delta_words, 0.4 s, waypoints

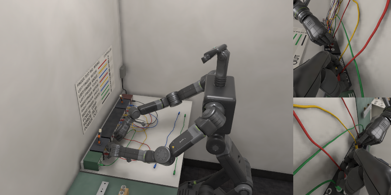R -220 1261 1506, -57 78 27, -22 17 -96, 0, tips 18 36 107, 19 55 108, 7 44 74, -10 40 66, -21 39 60. L -267 1266 1339, -58 79 18, -23 5 -97, 0, tips 20 -36 105, 20 -53 106, 6 -45 62, -11 -43 56, -22 -42 51. Base. Camera 1296, -1 53 85, 100 1 0

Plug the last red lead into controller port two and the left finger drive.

R left 7 down 1 away 3 open 1t500503498i501496498m500500498r500500498l500500498 L left 7 up 4 away 1 tipaway 0t499493497i501506498m500500500r500500500l501501501 B500500500
